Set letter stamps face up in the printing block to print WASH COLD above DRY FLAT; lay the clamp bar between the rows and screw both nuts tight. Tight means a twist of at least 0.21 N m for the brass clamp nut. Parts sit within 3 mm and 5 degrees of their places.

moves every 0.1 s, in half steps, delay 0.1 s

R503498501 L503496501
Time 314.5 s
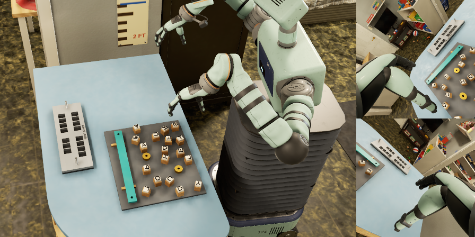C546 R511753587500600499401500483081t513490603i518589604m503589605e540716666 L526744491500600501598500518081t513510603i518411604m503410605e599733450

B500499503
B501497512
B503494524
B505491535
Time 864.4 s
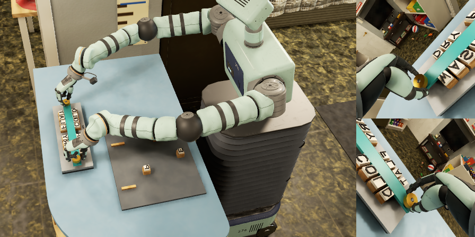C546 R413814562499600499413499451003t501528605i526551605m506537558e488766626 L435814493499600501597500524021t513484605i513437606m506464562e530754483

Rt511508497
Rt512508497i492490495
Rt513509497i493489495
Rt514510497i493489496
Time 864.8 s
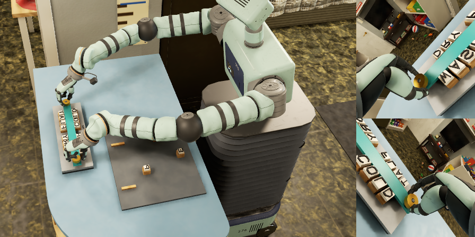C546 R413814562499600499413499450006t501526604i522553605m506537558e488766626 L435815493499600501597500524021t513484605i513437606m506464562e530754483

Rt514510497i494488496
R504496505
Rt510495501i496502500
Rt508492501i498505500
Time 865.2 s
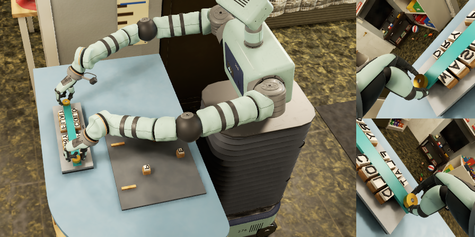C546 R413814562499600499413499450010t505525603i514557606m506537558e488766626 L435815493499600501597500524021t513484605i513437606m506464562e530753483

Rt506491501i499505500
Rt498495500i504503499
Rt490500500i511499500
Rt485505500i515495500
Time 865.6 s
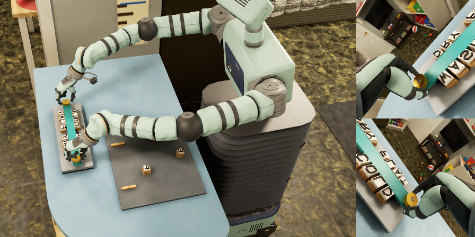C546 R413814563499600499413499451020t511516604i515561605m506537558e488766626 L435814493499600501597500524021t513484605i513437606m506464562e530753483

Rt486508500i513493500
Rt494509500i506491499
Rt504513500i497488498
Rt511515499i492485496
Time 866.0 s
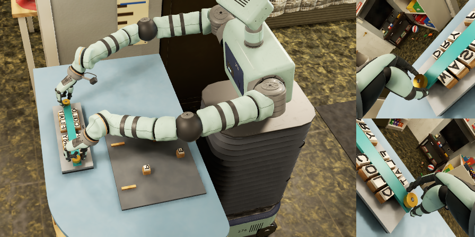C546 R413814563499600499413499451009t496524605i529554605m506537558e488766626 L435815493499600501597500524021t513484605i513437606m506464562e530754483

Rt513510500
Rt512509499i493489496
Rt513509499i493489496
Rt513509498i492489496
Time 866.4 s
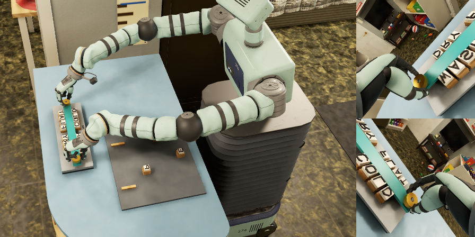C546 R413814563499600499413499451006t500526605i526552605m506537558e488766626 L435814493499600501597500524021t513484605i513437606m506464562e530754483

Rt514510497i492489495
Rt515510497i492489495
Rt516511497i493489495
Ri494488496
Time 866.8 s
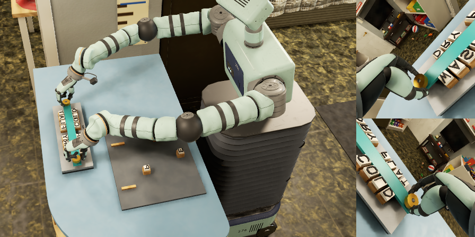C546 R413814562499600498413499450009t501524604i520554605m506537558e488766626 L435815493499600501597500524021t513484605i513437606m506464562e530754483

Rt515513497i495487496
Rt511512497
Rt510506498i498492497
Rt508496500i499501499
